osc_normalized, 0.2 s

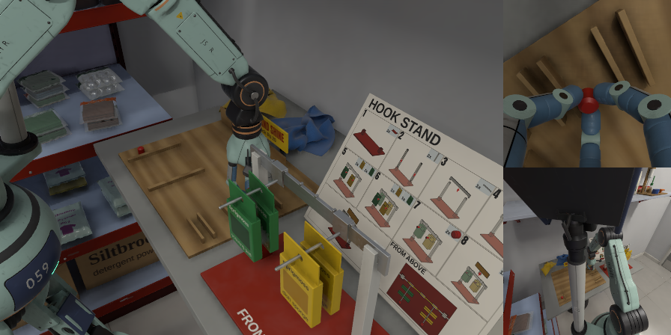R 414 286 54, 0 0 -100, -97 25 0, 13, tips 0 -13 147, 14 7 147, -11 11 147. Base. Camera 641 -471 672, -23 78 -58, 97 25 -4

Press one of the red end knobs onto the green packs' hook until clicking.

[-0.006, -0.004, 0.029, 0.000, 0.000, 0.000, 1.00, 0.000, 0.000, 0.000, 0.000, 0.000, 0.000, 0.000, 0.000, 0.000, 0.000, 0.000, 0.000]
